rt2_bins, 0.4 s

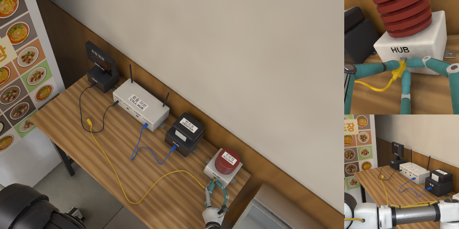R 547 -463 44, 88 34 -32, 0 -69 -73, 14, tips 0 -11 199, 13 8 199, -6 12 200. Base. Camera 20 -405 1335, 48 17 -86, 49 -86 10

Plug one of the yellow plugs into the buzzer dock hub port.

0 128 128 128 128 128 128 243 128 128 128 128 128 128 118 125 131 128 128 128
